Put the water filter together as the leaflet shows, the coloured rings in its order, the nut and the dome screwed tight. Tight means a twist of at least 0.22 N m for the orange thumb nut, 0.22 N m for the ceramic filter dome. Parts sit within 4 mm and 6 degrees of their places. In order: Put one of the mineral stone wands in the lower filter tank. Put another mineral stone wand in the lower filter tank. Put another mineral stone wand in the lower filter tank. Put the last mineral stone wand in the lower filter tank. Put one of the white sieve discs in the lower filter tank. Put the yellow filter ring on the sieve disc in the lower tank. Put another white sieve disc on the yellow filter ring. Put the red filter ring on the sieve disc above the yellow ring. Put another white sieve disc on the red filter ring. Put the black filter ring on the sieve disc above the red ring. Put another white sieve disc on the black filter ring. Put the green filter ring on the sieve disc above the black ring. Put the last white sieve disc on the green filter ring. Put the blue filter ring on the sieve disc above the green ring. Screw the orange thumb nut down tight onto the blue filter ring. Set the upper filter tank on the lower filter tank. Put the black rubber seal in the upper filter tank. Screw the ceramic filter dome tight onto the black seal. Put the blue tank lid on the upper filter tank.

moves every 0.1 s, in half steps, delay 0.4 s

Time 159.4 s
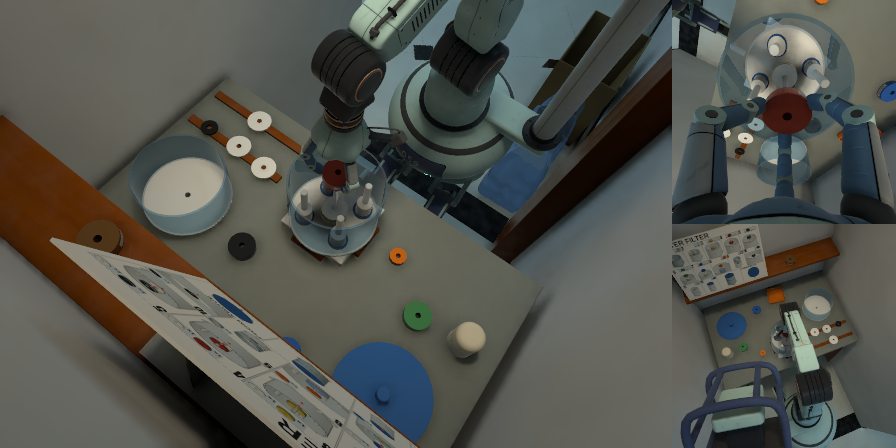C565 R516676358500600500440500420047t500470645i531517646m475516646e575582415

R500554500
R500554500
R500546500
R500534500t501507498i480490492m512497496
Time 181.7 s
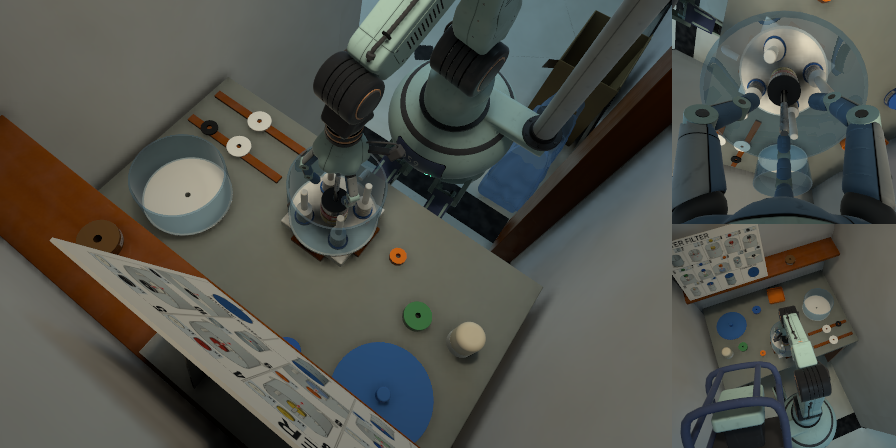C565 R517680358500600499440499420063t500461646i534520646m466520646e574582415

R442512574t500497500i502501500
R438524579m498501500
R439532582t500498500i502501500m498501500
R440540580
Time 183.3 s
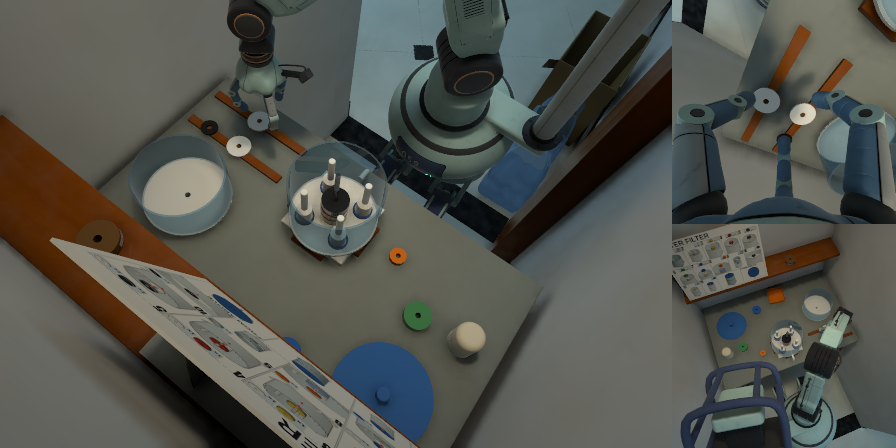C565 R477702412501600499440500420072t500456646i537522646m462522646e546590412

R499508502
hold
R500500500
hold
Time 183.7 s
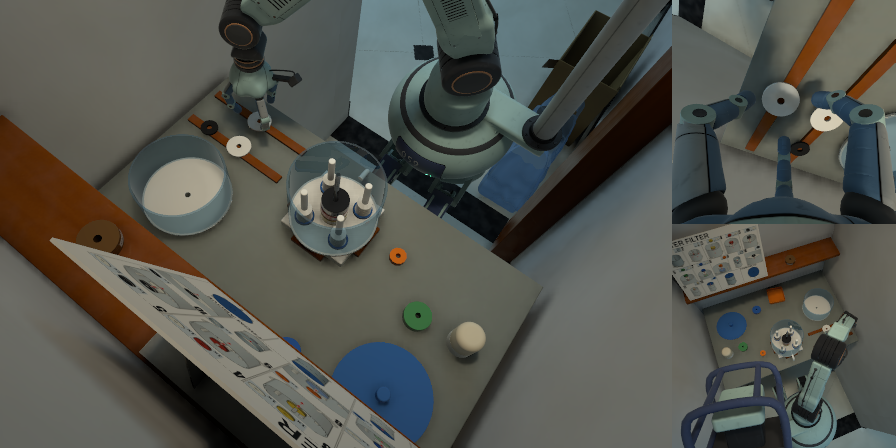C565 R473713418501600500440500420071t500456647i537522646m462522646e539594413

hold
R499518502
R499536502
R500538500
R500530500t500502499i499499500m501499500
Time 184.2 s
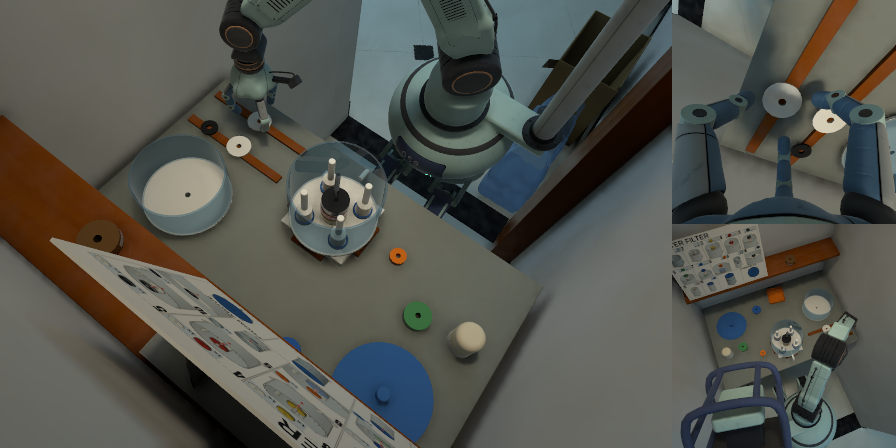C565 R473713418500600500440500420071t500456647i537522646m462522646e538594413

R500518500t500505499i495497500m506497500
Rt500501499i500500501m501499500
R501502498t500499500
Rt500505500i496497500m504497500
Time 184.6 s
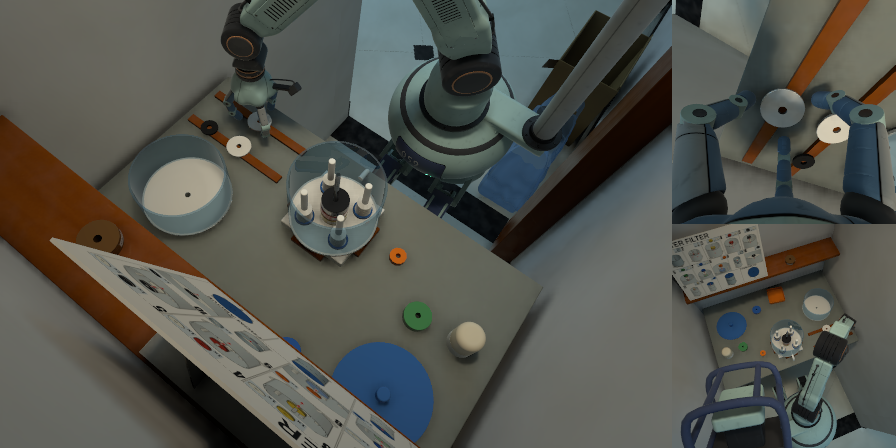C565 R472720418500600500440500420071t500456647i537522646m462522646e534596413

Rt500511501i489494500m510494500
Rt500511501
Rt500501500i497499500m502499500
Rt500506498i492495497m508496497
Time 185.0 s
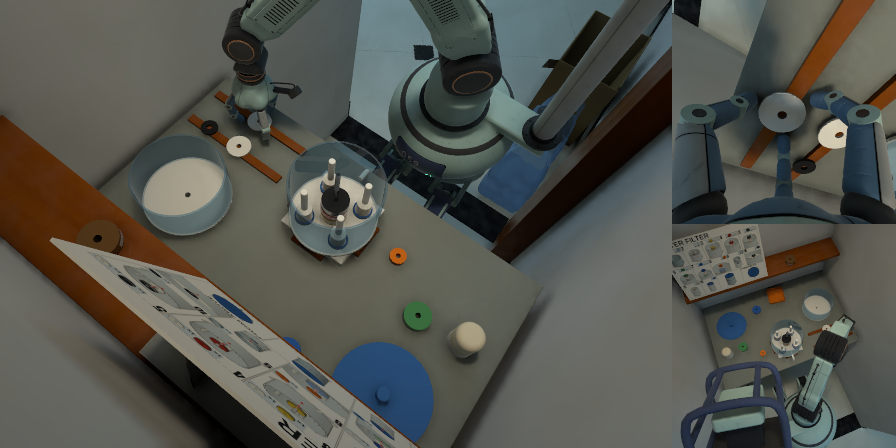C565 R473721418500600500440500420067t500458646i536521647m464520646e534597412

Rt500512496i484491494m516491494
Rt500516495i480489492m520489492
Rt500514495
hold
hold
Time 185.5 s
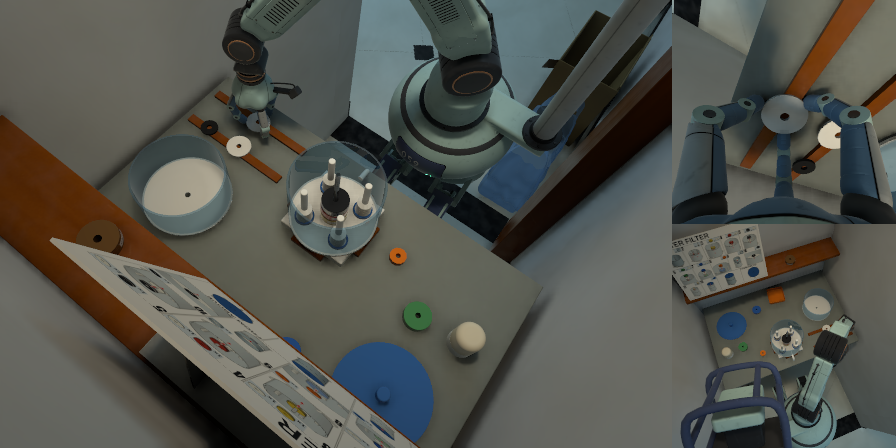C565 R473721418500600500440500420049t500467646i528516646m472516646e534597412

R503480499
R506458494
R516440479
R526430462
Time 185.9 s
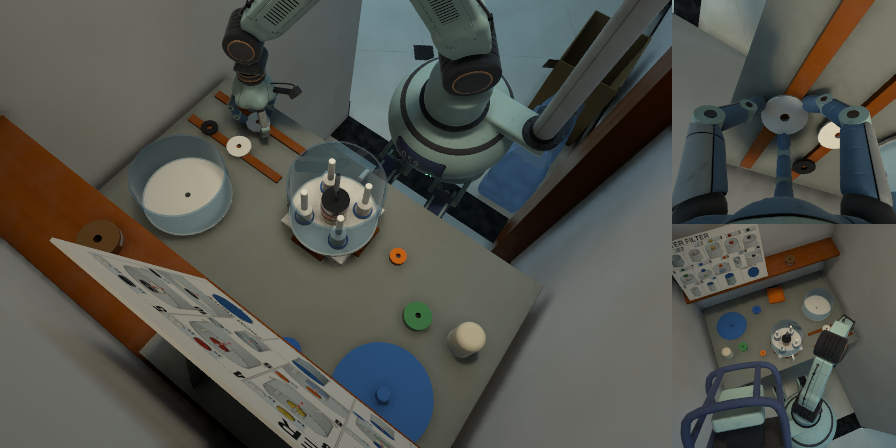C565 R473721418500600500440500420047t500468646i528515646m472516646e534597412

R536428450
R542428444
R543432442
R543434439
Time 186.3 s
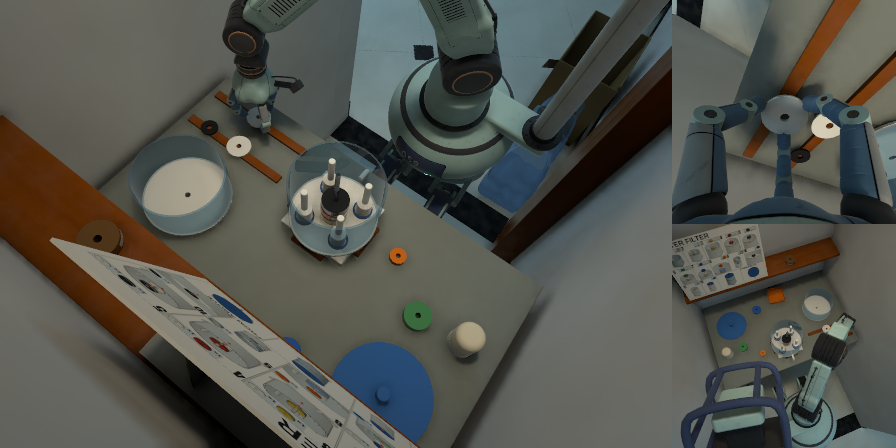C565 R475711415500600500440500420047t500468646i528515646m472516646e543592411

R544434438
R545432436i481491492
R546436434
R550442432
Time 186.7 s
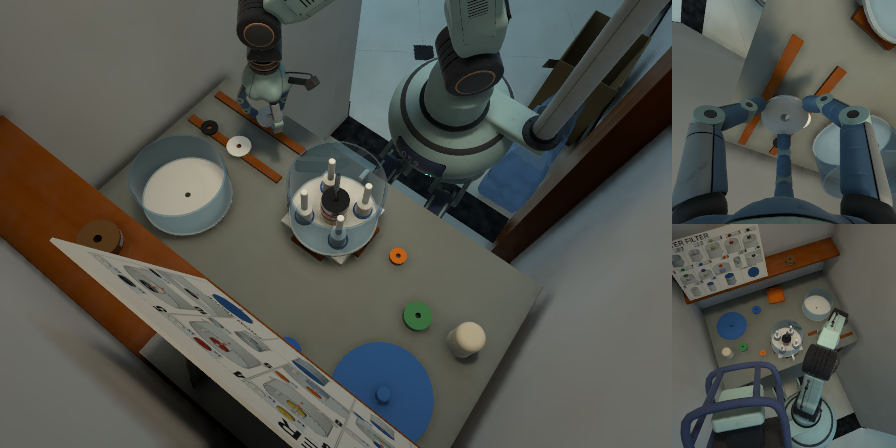C565 R484696403499600500440500420047t500468646i528515646m472516646e559586410

R552448429
R556454426
R557460425i481492493
R557464425
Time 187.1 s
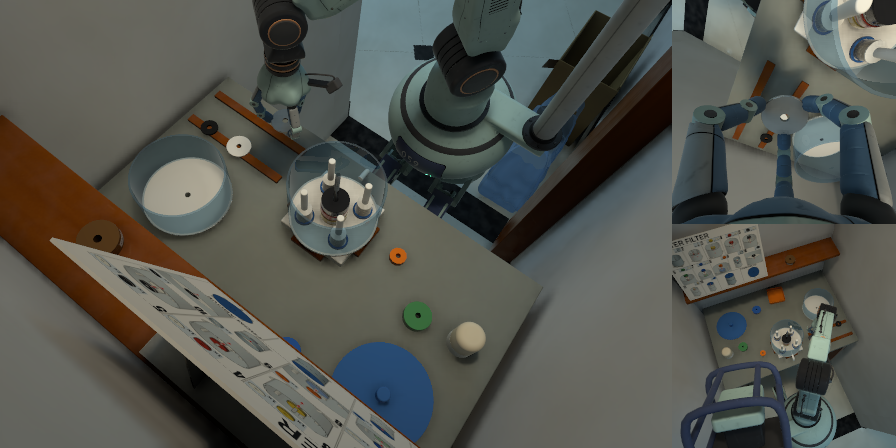C565 R494682389499600500440500420047t500468646i527515646m472516646e571583412

R556472426
R551482430
R540500445
R527514460i480493493
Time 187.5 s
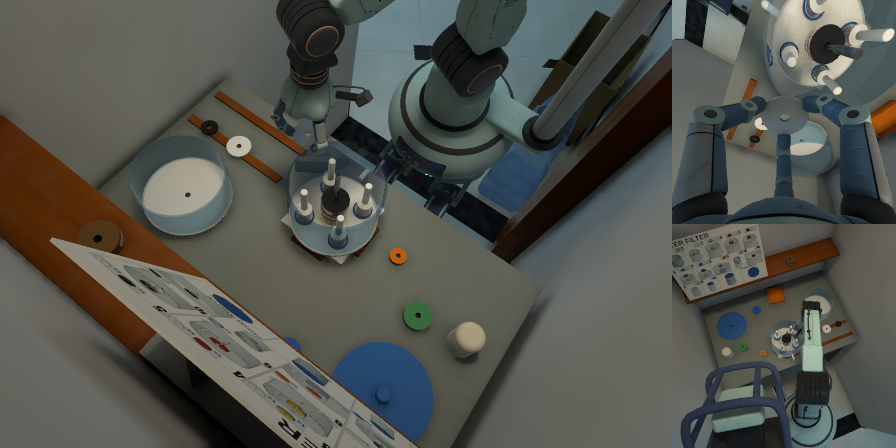C565 R506672373499600501440500420047t500469646i527515646m472516646e577582416

R514524478
R504526493
R501518498
R500508500500500500500
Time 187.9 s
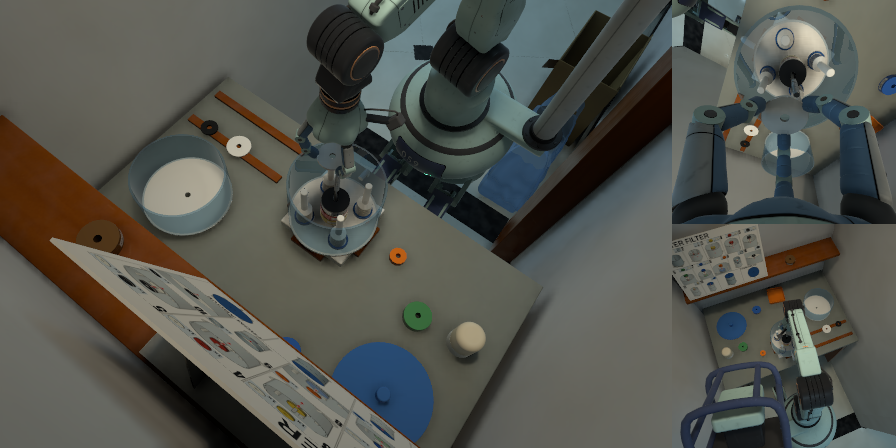C565 R516670360499600501440500420047t500469646i527515646m472516646e576582417

hold
hold
R499500497
hold
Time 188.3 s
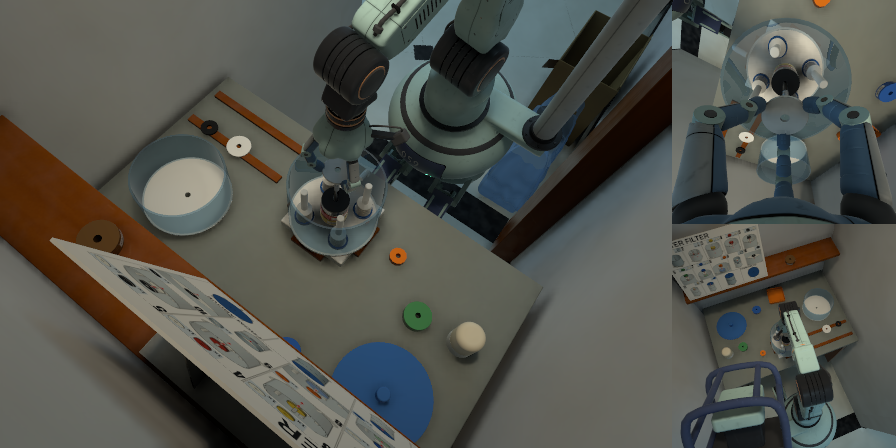C565 R517674358500600500440500420047t500469646i527516646m472516646e575582416

R500500500
hold
hold
R501502498
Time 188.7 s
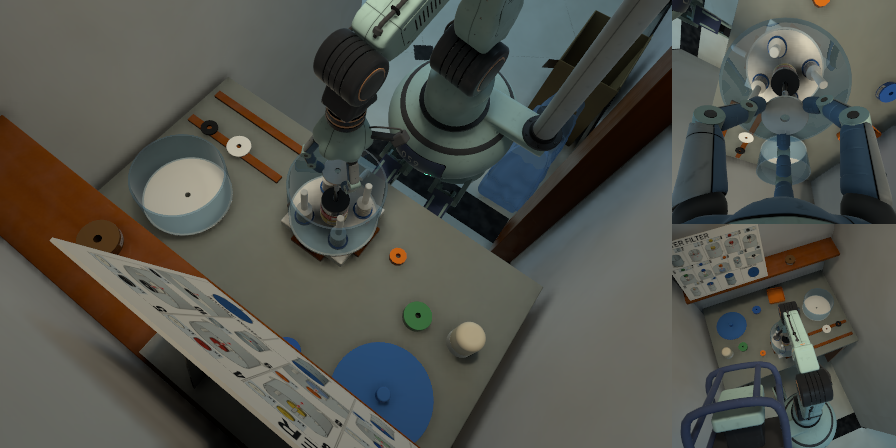C565 R517675358500600500440500420047t500469646i527516646m472516646e575582415

R501506498
R501506498
R501506498m520491492
R502506501
hold
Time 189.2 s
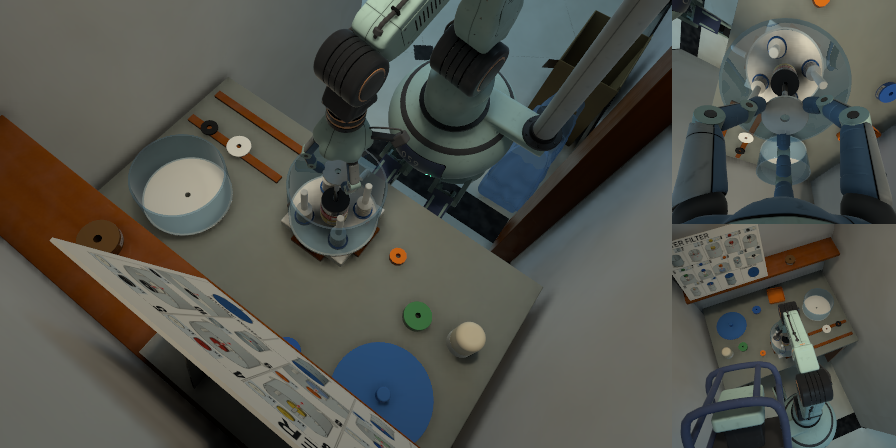C565 R517675358500600500440500420047t500469646i527516646m472516646e575582415

R500502500
hold
R500502500
R500504500
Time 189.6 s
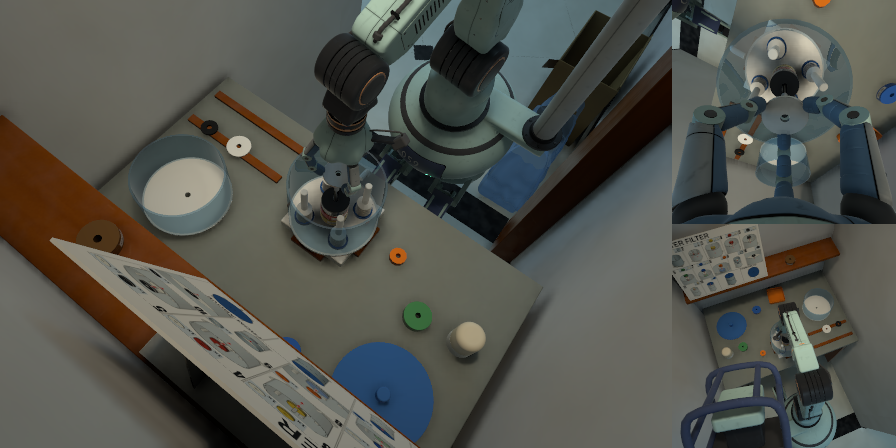C565 R517676358500600500440500420047t500469646i527516646m472516646e574582415

R500504500
hold
R500502500
R500504500
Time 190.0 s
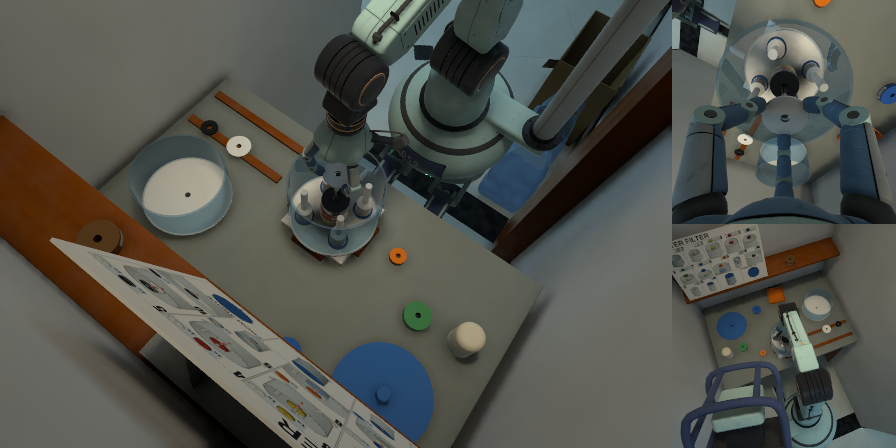C565 R517677358500600500440500420047t500469646i527516646m472516646e574582415

hold
hold
R500500500
hold
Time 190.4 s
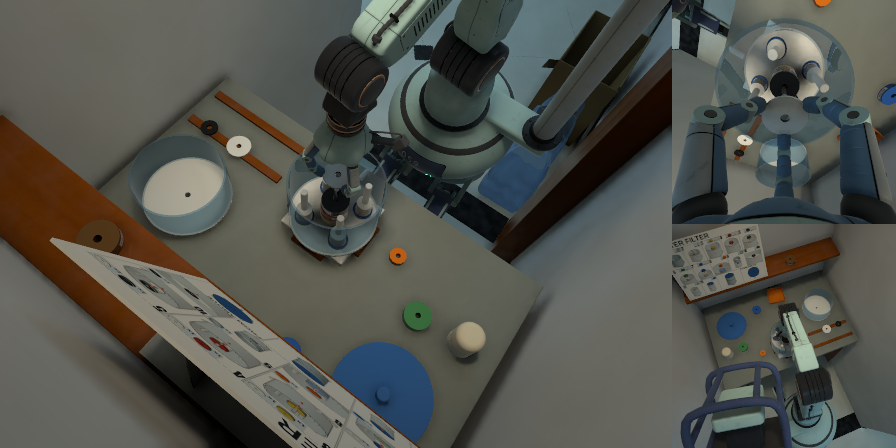C565 R517677358500600500440500420047t500469646i527516646m472516646e574582415

R500502500
R500514500
R500528500
R500534500
R500536500
R500536500
R502534501
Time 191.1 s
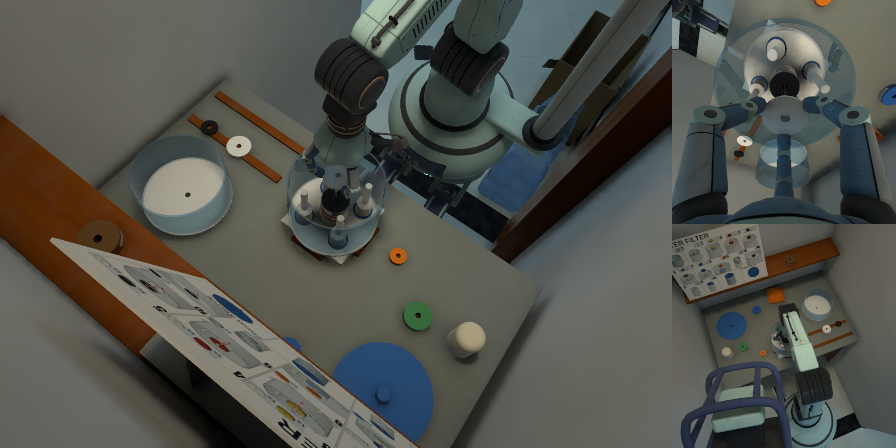C565 R517680358500600500440500420047t500469646i527516646m472516646e573583414

R500534500
R500534500
R500532500
R500528500t500509498i485494495m516493495
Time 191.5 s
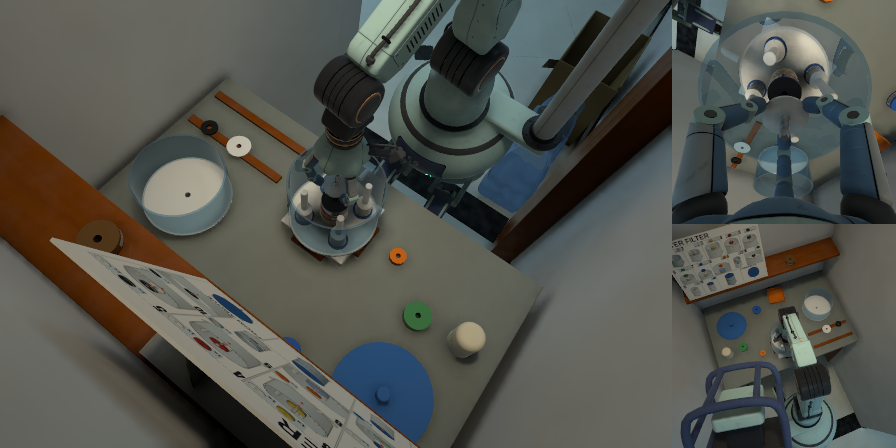C565 R517687358500600500440500420047t500469646i527516646m472517646e571583411

R500516500t500503500i495498499m506498499
Rt500499500i501501500m499500500
R498500499t500497500i503502500m497501500
Rt500495500i504503500m496502500
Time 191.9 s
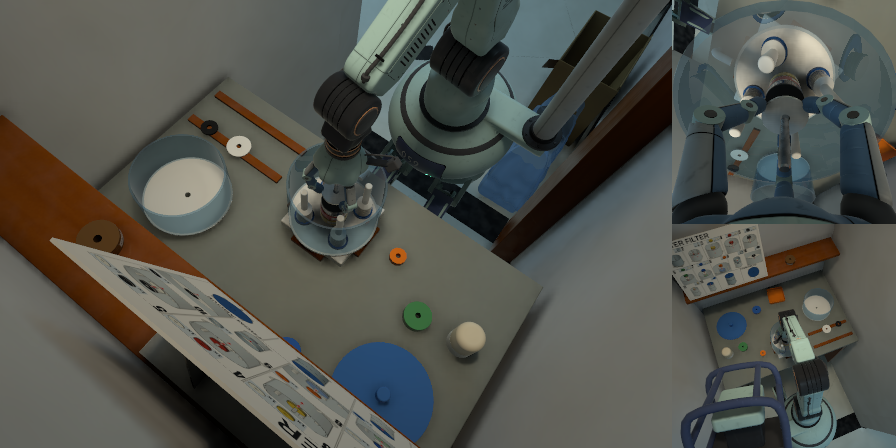C565 R517694358500600500440500420047t500469646i527516646m472517646e568584409

Rt500494500i506503500m495503500
Rt500495500m497502500
Ri503501500
hold
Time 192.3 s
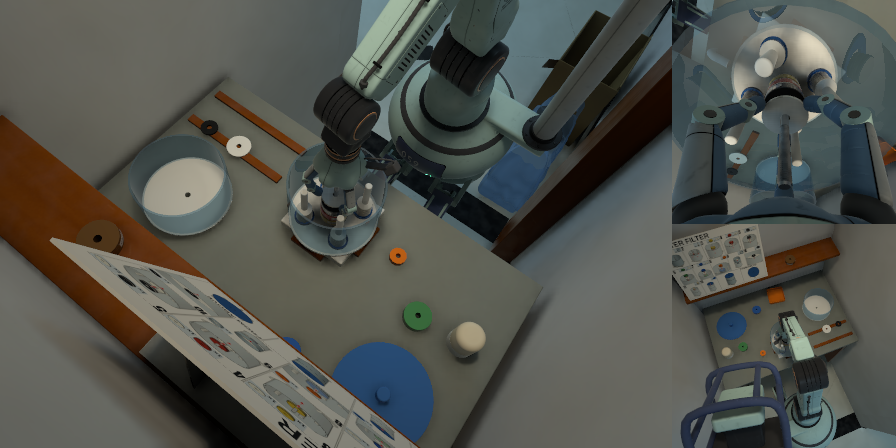C565 R517696358500600500440500420053t500466646i529517646m469518646e568584408

hold
R499500502
hold
hold
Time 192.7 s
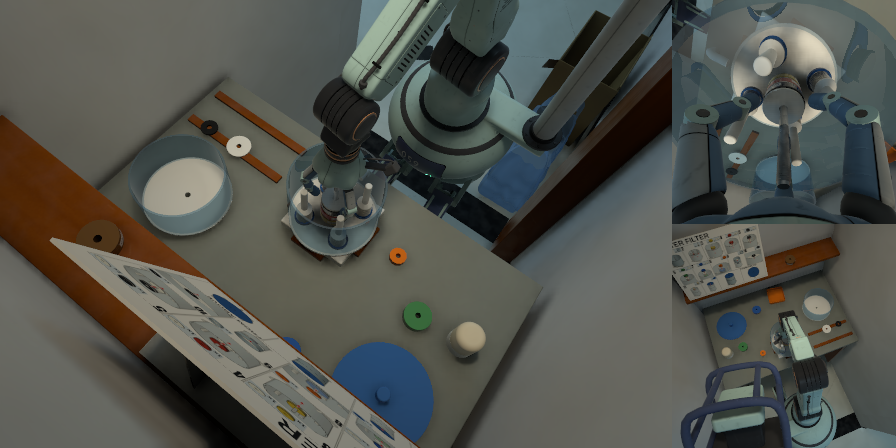C565 R517696358500600500440500420063t500461646i534520646m466520647e568584408

hold
R501476498
R501452498
R500428500
R498414499
R502422497
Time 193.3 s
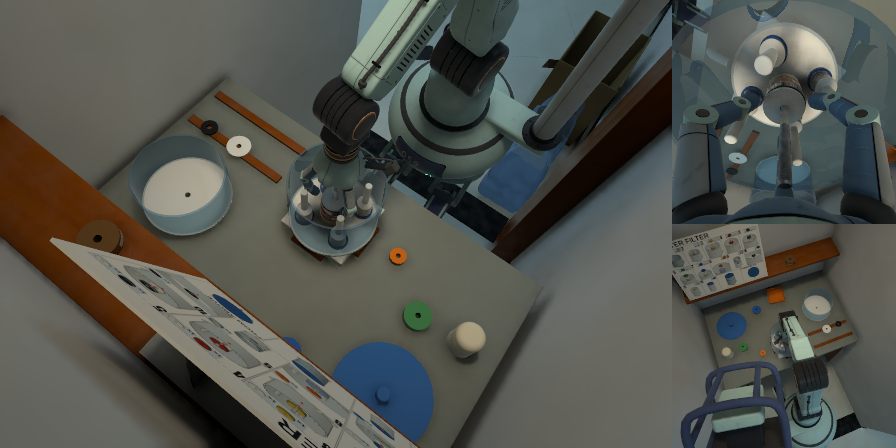C565 R517695358500600500440500420063t500461646i534520646m466520647e569584409

R507440488t500499500i501500500m499500500
R522466469500498500500
R535488449500494500500t500498500i502501500m498501500
R548508431500494500500
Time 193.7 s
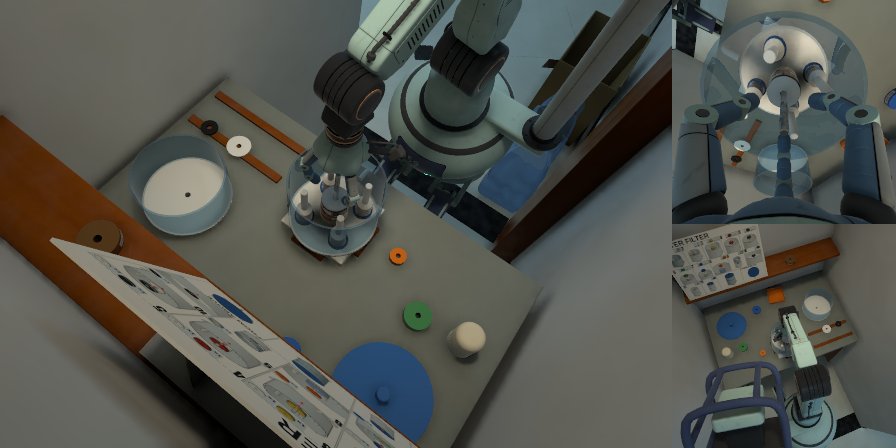C565 R517679357500600500440500420063t500460646i534520646m466520647e574582415

R555520419500494500500t500497500i502502500m498502500
R563532414501492498500i502501500m498501500
R565540416499492497500i502501500m498501500
R561548422498492499500
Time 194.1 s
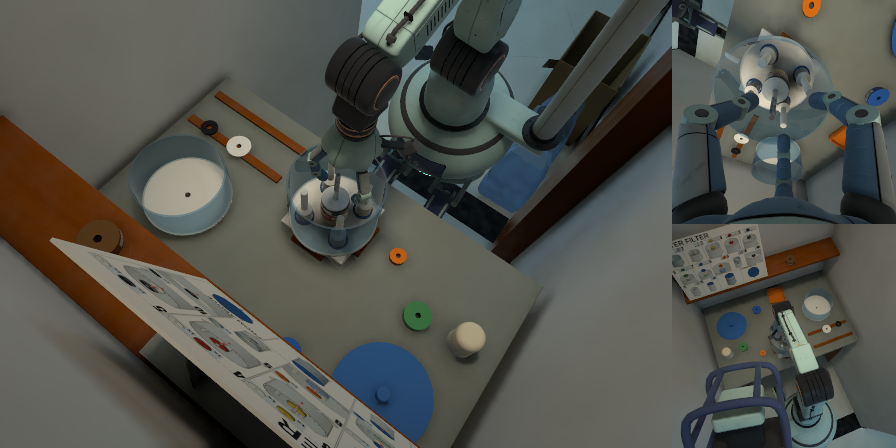C565 R522673350499600500442500419065t500459646i535520646m465520647e573583414

R558554426498492499500
R559562428497492498500
R557568432497492498500
R558572435498492499500
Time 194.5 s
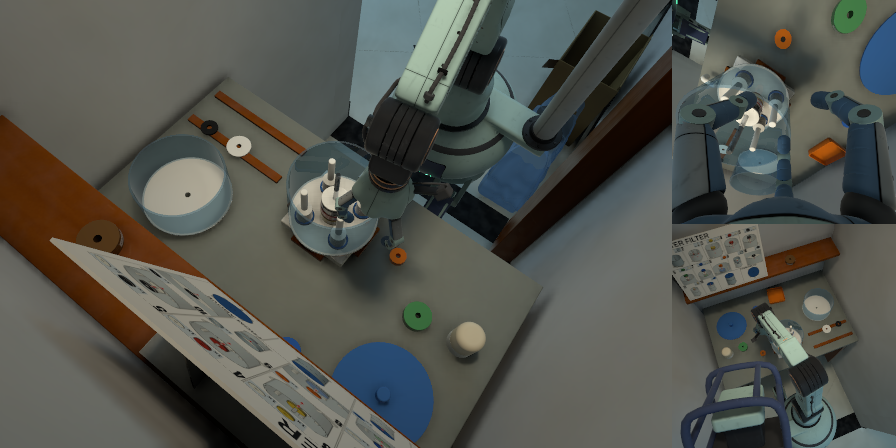C565 R536680332499600501446501416070t500457646i537521646m463521646e568586403

R555574438498494499500
R548574445498496499500
R538570455497496501500
R525558471
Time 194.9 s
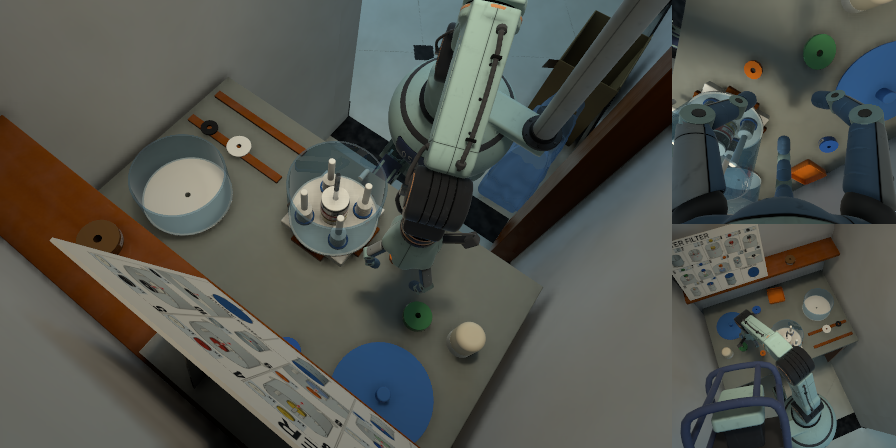C565 R548694317500600501452501413070t500457646i538522646m463521646e566591389

R514542485
R505522496
R501508498
hold
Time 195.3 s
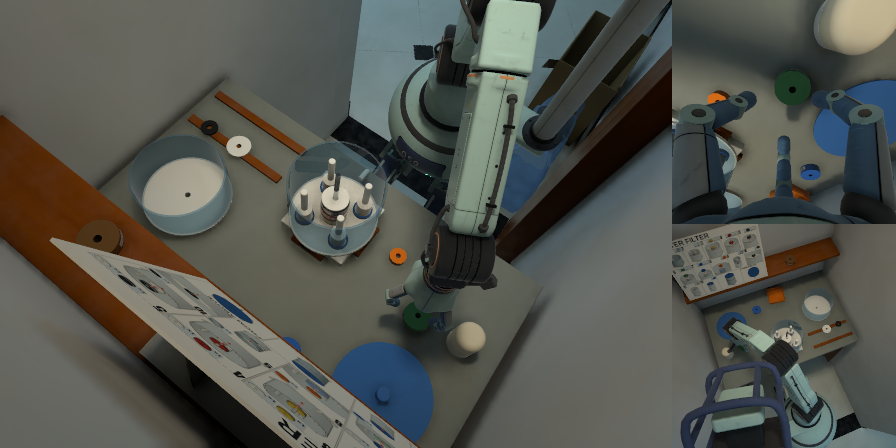C565 R558709306499600501455500411070t500457646i538522646m463521646e567598376

hold
hold
R497520501
R496538500i499500500m501500500
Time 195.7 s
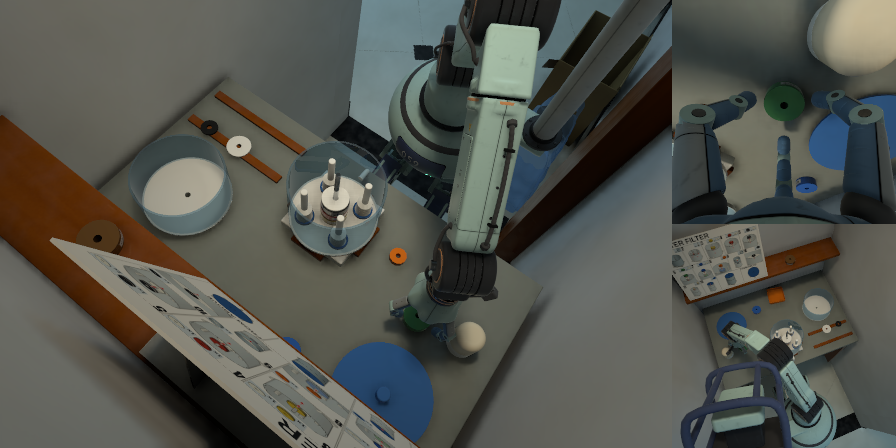C565 R559713304499600500454500411070t500457646i538522646m463521646e567599374

R498542499t500504500i494497499m506497499
R500534500t500500501i499500500m501500500
R500520500t500505499i494496499m506496499
Rt500499500i502501500m498501500
hold
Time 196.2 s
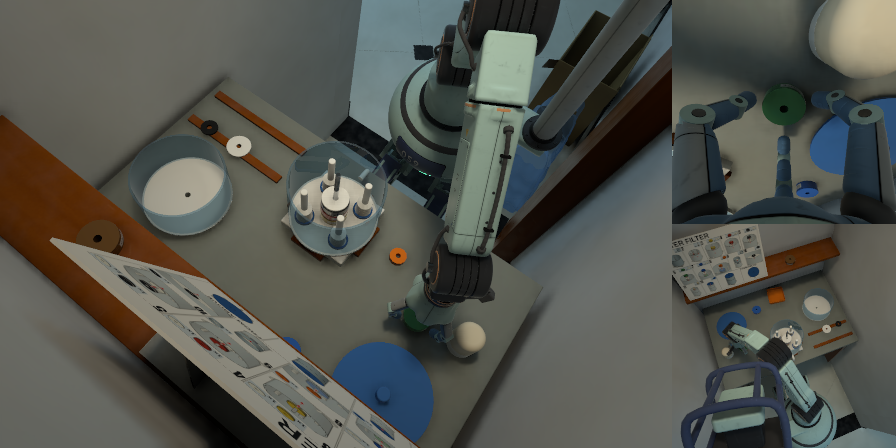C565 R558718304499600500455500411070t500457646i537522646m463521646e566602371

Rt500505501i496498501m504498501
Rt500511501i491494501m509495501
Rt500512500
Rt500505499i494497499m506497499
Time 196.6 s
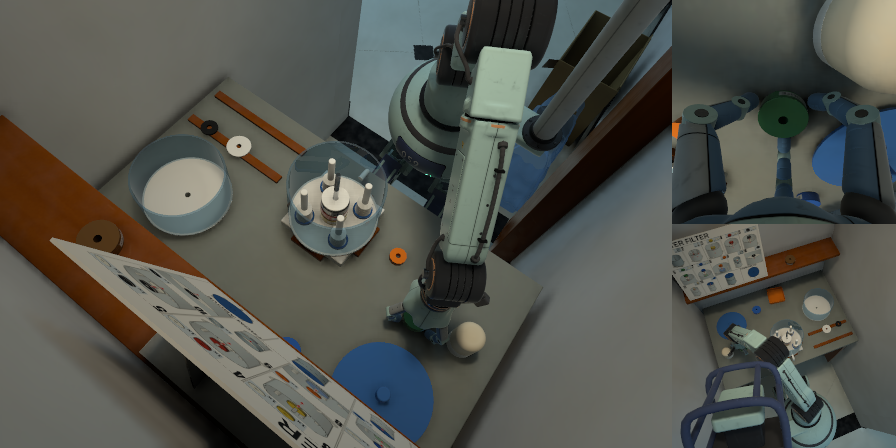C565 R558722304499600500455500411063t500459646i534520646m466519646e566603370

Rt500509496i488493495m513492495
Rt500516493i480488490m521487490
Rt500517494i479488491m521487490
hold
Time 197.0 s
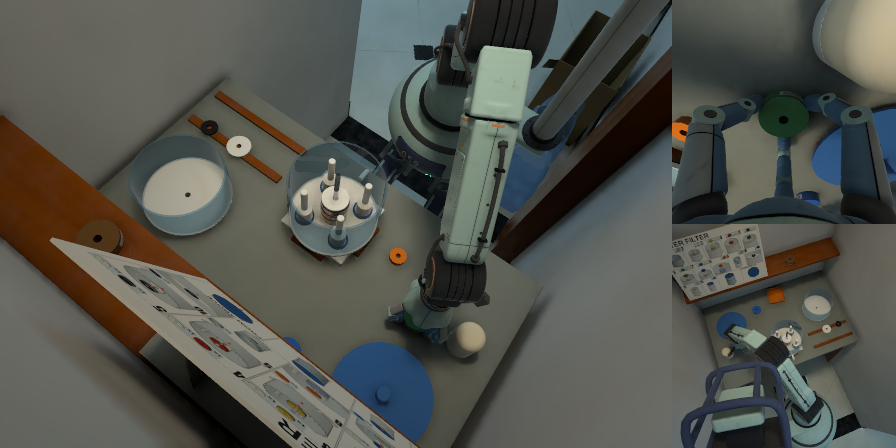C565 R558721304499600500455500411051t500467647i529517647m471517647e566603370

Ri481489492
hold
hold
R498478503
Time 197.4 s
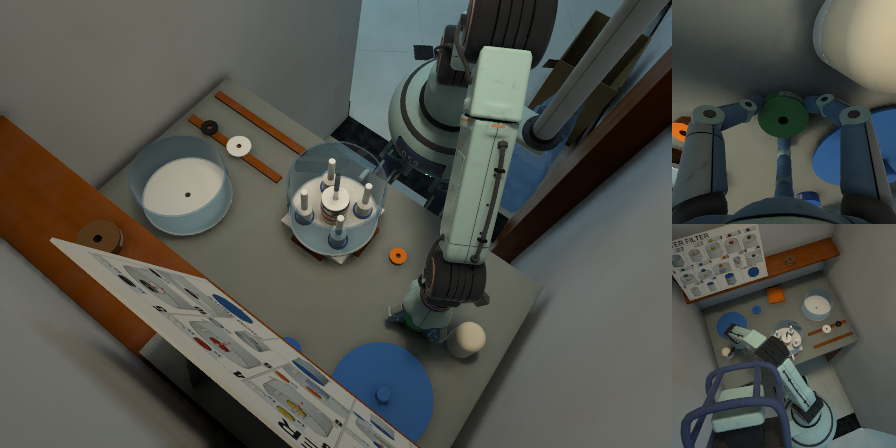C565 R558722304499600500455500411048t500467646i527516646m472516646e566603370

R493452507
R482432522501504498500
R472422537501506498500
R463416548500506500500
R458416556500506500500
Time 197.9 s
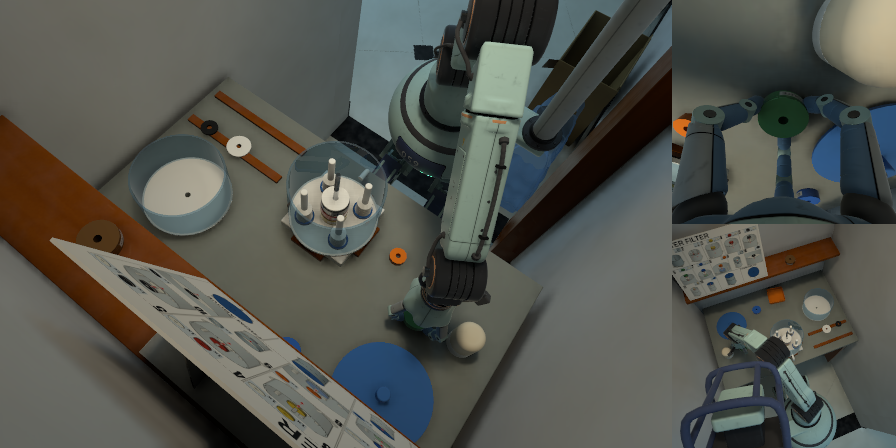C565 R558717305499600500455500411048t500467646i527516646m473516646e566600373

R456422560500508500500
R452422562502508501500
R449426562503508499500
R448430564503508499500i481488492m519487491
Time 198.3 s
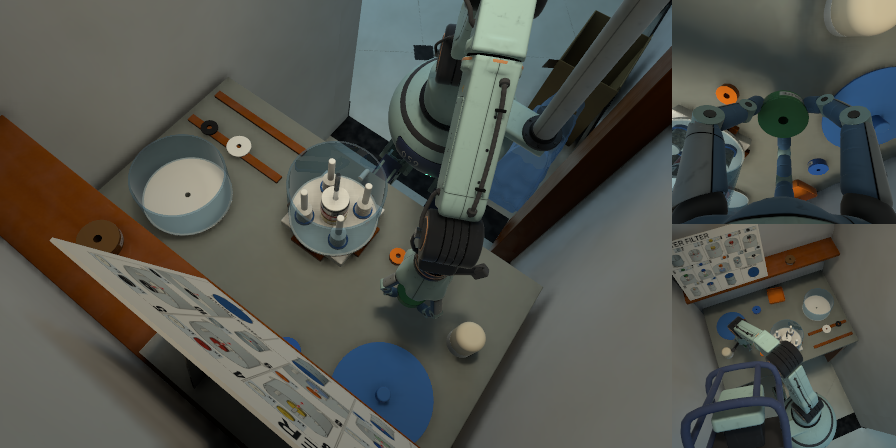C565 R550700314500600499451499413048t500467646i527516646m473516646e566592388

R445436569502508501500
R444442571502508501500
R440448573502506501500
R439454575503506499500
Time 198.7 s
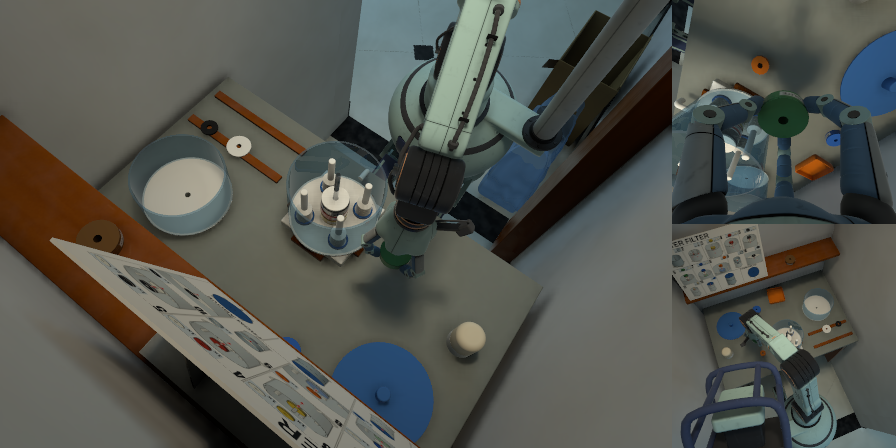C565 R540683328500600499445500416048t500467646i527516646m472516646e568586403

R440462573503506499500
R442468570502504501500
R454486558
R466506543
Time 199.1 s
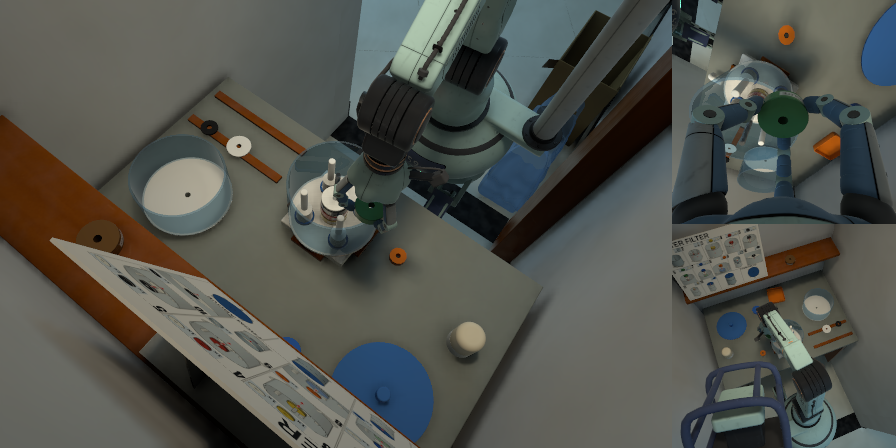C565 R527672344501600499441500419048t500467646i527516646m472516646e573583413

R481522523
R492528509
R499520502
Ri482487492m519486491
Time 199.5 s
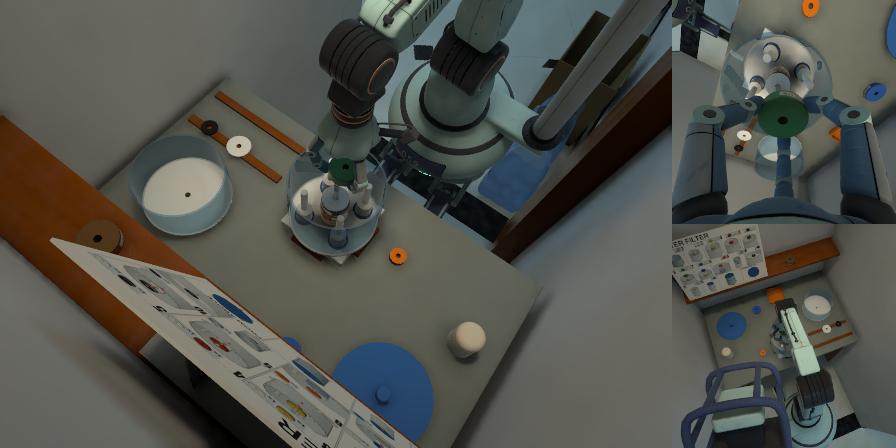C565 R517669356501600499440500420048t500467646i527516646m472516646e576582416

hold
hold
hold
R500502500
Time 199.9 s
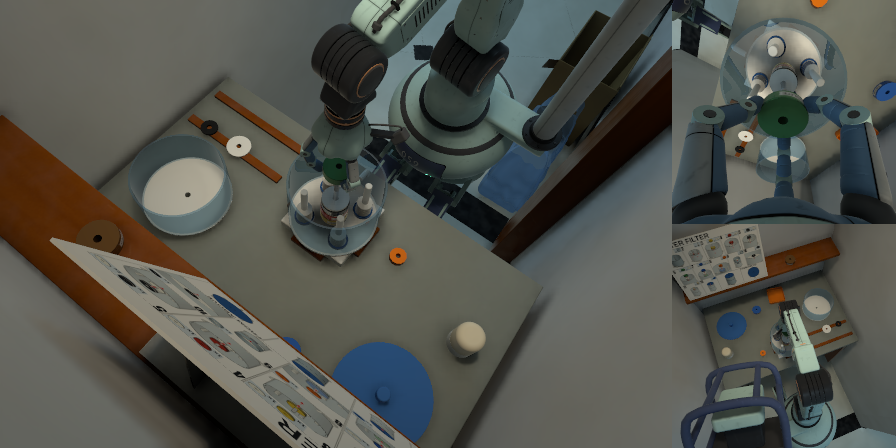C565 R516673358500600500440500420048t500467646i527516646m472516646e575582416

R498506499
R498510499
R500510500
R500508500
R500508500
R500508500
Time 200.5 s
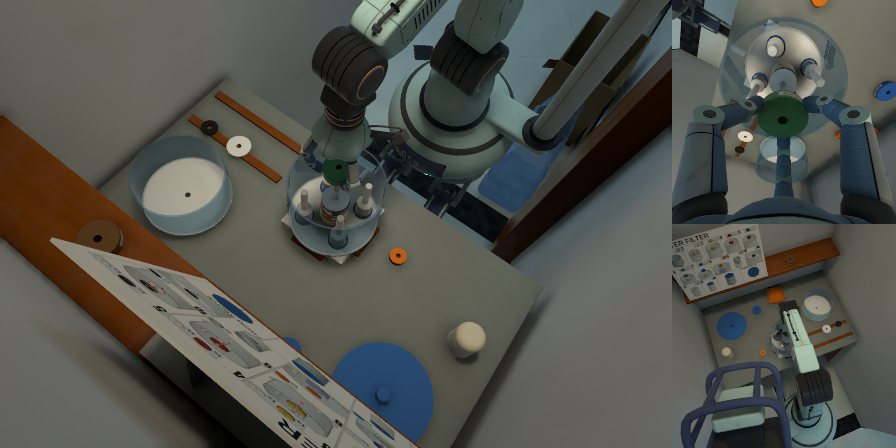C565 R516674357500600500440500420048t500467646i527515646m472516646e574582415

R500508500
R500506500
R500504500
hold
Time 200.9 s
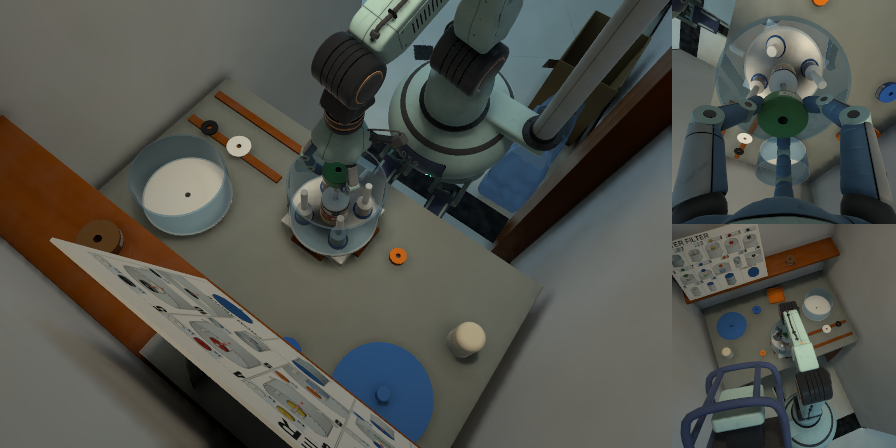C565 R516676357500600500440500420048t500467646i527515646m472516646e574582415

hold
hold
R500518500
R500536500
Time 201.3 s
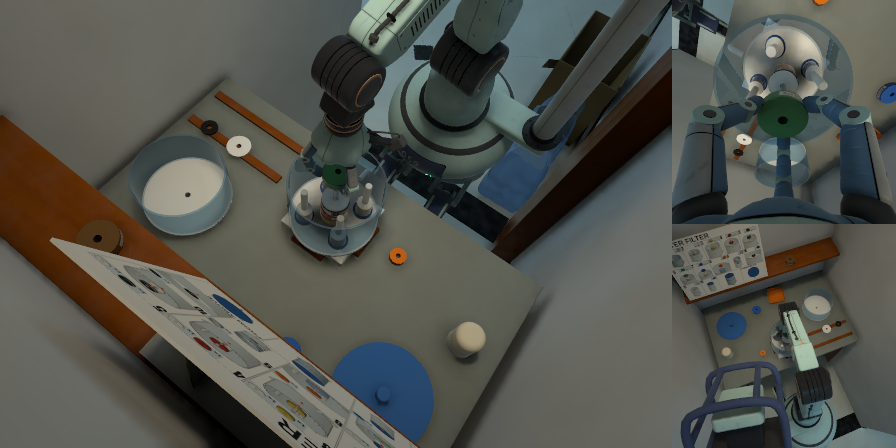C565 R516677357500600500440500420048t500467646i527515646m472516646e574583414

R501548498
R501550498
R500550500
R499550502t500517494i483487492
R498542499
